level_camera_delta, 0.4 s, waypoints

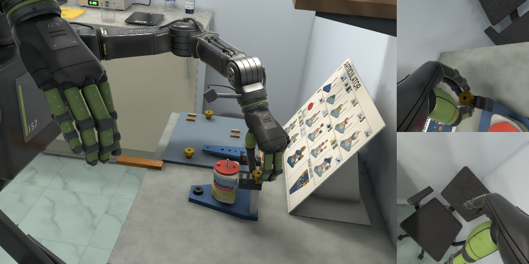R -128 266 456, 0 100 0, 73 0 -68, 96, tips 15 -12 123, 21 106 124, 4 106 125, -13 107 122, -28 104 102. L 168 521 751, 1 100 0, -54 0 84, 21, tips 16 -29 124, 24 -65 125, 6 -64 125, -10 -42 56, -22 -42 51. Base. Camera 645, 3 49 87, 100 -7 0

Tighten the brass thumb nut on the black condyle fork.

R500500500500500500500 L501500500499581499485t500487496i499506498m500506498r500500500l501501500 B500500500
